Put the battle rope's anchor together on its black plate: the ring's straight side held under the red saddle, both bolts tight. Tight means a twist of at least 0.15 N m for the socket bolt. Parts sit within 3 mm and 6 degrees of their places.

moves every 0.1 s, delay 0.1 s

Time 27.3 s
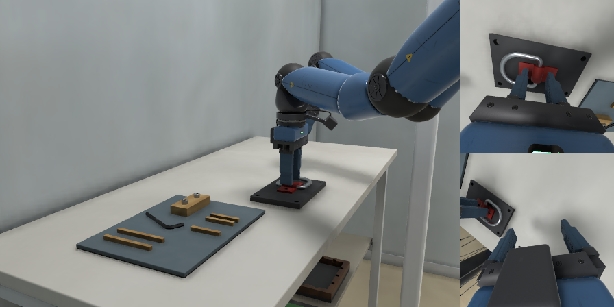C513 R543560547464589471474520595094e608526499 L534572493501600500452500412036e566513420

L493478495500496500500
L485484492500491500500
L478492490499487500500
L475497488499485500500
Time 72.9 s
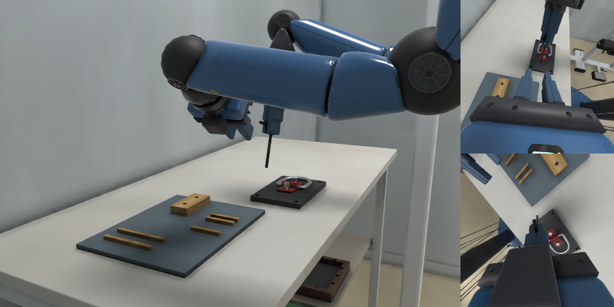C513 R521542478487595471442516580005e602506467 L505537452535557574590500457024e556505374

R508503508509484501500
R508504507508483500500
R508504507508483500500
R507504507508484500500
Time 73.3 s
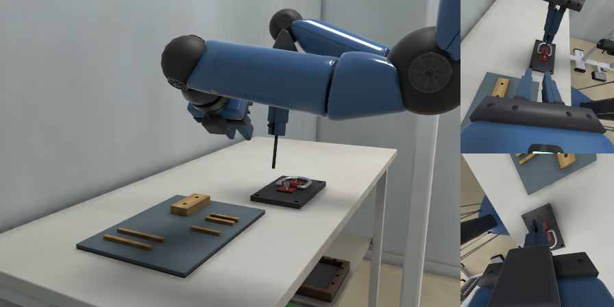C513 R525543482492598482421504561005e603507466 L505537452535557574590500457024e556505374

R507505507507484500500
R507506507506483500500
R506505507506483499500
R505505506506483499500
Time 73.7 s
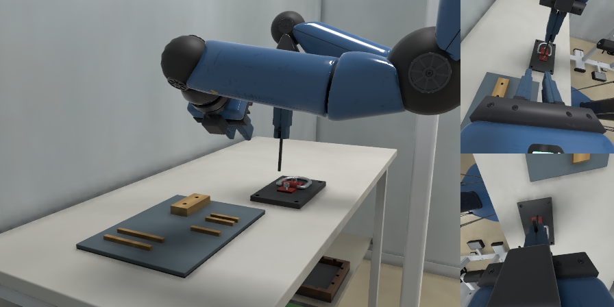C513 R528546485496599491408500539005e604507465 L505537452535557574590500457024e556505374

R505506505506483499500
R506506505505483499500
R505506504504483499500
R504506504503483499500
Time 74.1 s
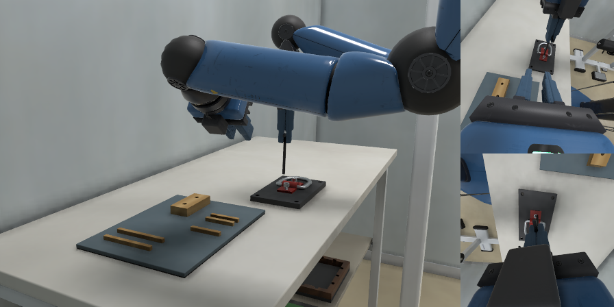C513 R530549487499600498401499513005e605508464 L505537452535557574590500457024e556505374

R503505503502483499500
R502505502502483500500
R501505501502483500500
R500504500501483500500
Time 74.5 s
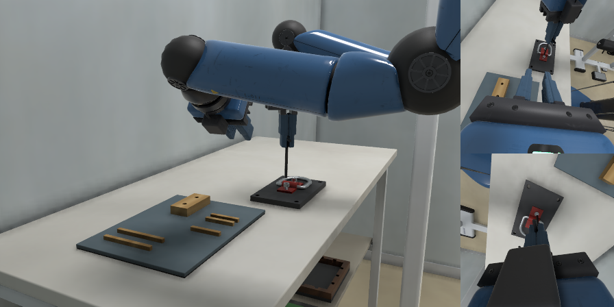C513 R531551488500600501401500486005e606508464 L505537452535557574590500457024e556505374

R500504499500483500500
R501503499500484500500
R501502500500485500500
R501501500500486500500
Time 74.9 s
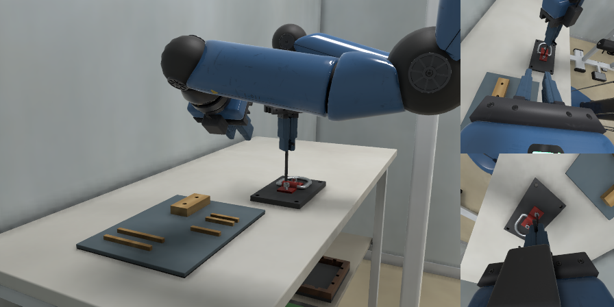C513 R531553488500600501407500464005e606508464 L505537452535557574590500457024e556505374

R500500500500488500500
R500499500500491500500
R500499500500494500500
R500499500500496500500
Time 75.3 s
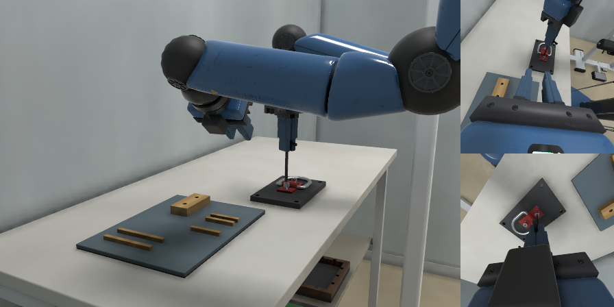C513 R531553488500600501414500448005e606508464 L505537452535557574590500457024e556505374

hold
hold
R501500500
hold
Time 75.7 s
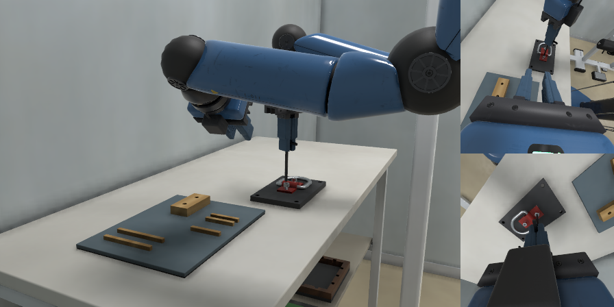C513 R531553488500600501415500447005e606508464 L505537452535557574590500457024e556505374

R501501500
R500501500
R500501500
hold
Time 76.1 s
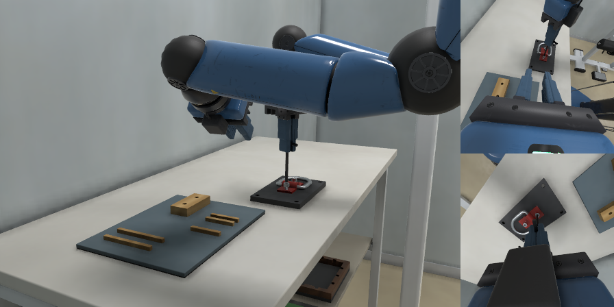C513 R531553488500600501415500447005e607508464 L505537452535557574590500457024e556505374

R500501500
hold
hold
hold
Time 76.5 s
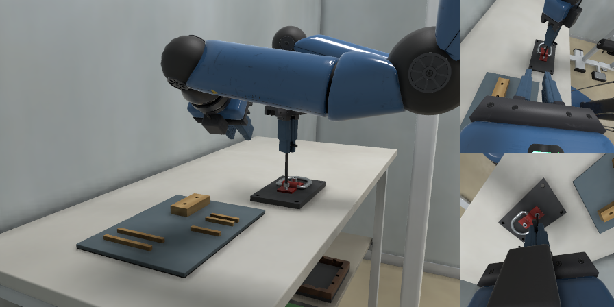C513 R531554488500600501415500447005e607508464 L505537452535557574590500457024e556505374

hold
R501500499
hold
hold
